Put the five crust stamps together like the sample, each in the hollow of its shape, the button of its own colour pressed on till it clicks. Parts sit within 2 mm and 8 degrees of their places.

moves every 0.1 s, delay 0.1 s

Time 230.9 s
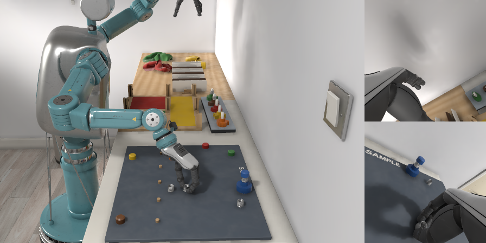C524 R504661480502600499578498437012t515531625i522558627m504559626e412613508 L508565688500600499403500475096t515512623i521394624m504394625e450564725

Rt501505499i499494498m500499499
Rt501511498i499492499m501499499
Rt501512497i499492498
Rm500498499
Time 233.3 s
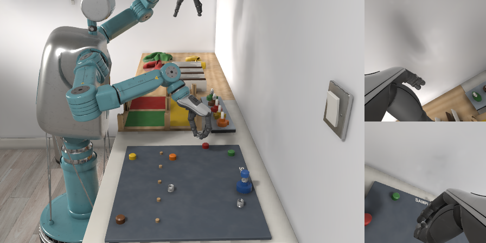C524 R517639531502600500589498454010t515532625i521556626m504557626e432602508 L508565688500600499403500475096t515512623i521394624m504394625e450565725

R512498553501493500500
R512499553501493500500
R511499554500493500500
R511500555500494500500e541481519
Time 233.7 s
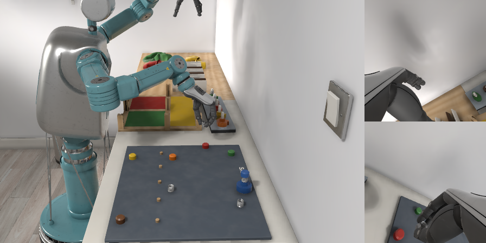C524 R522639553502600500593498463010t515532625i521556626m504557626e447596513 L508565688500600499403500475096t515512623i521394624m504394625e451565725

R513500555501494500500
R514498554501493500500
R514498553500493501500e538483528
R514497552500493500500
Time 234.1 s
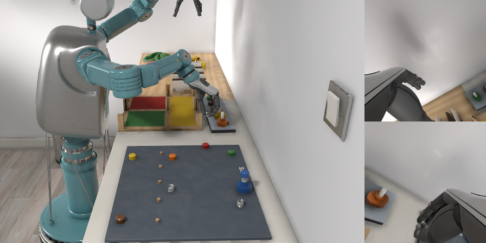C524 R527639576502600500596498472010t515532625i521556626m504557626e464589524 L508565688500600499403500475096t515512623i521394624m504394625e450565725

R513497549500494499500
R512499547501494500500
R512500544501494500500e525491532
R511500542500495500500
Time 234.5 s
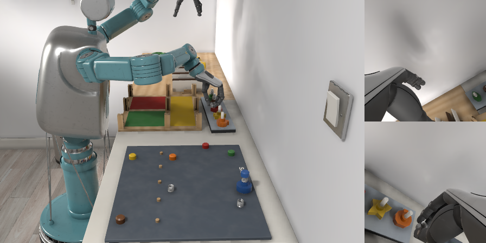C524 R533638596501600500598499480010t515532624i521556626m504557626e477584537 L507565688501600499403500475096t515512623i521394624m504394625e450565725

R509500539500495500500
R508500537500495500500
R507500533500496499500
R507500530501496499500
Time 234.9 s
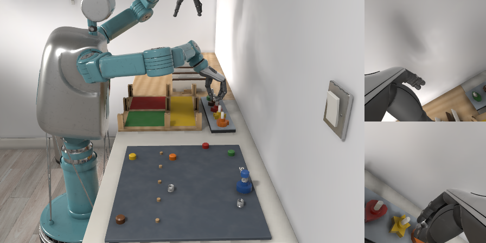C524 R537638612501600500599499487010t515532624i521556626m504557626e484583550 L507565688501600499403500475096t515512623i521394624m504394625e451565725

R506500528501496500500e509497523
R506500527500497500500
R505501525500498500500t501510497m501497498
R505503523
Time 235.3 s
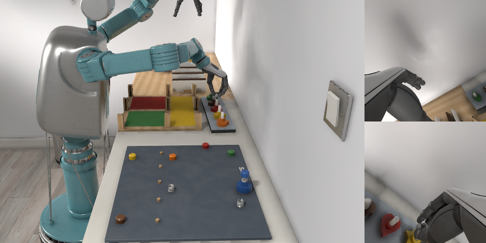C524 R539638624501600500600499492010t515532624i521556626m504557626e488582559 L507565688501600499403500475096t515512623i521394624m504394625e450564725

R504503518
R503505514500499499500
R501508509
R501510505
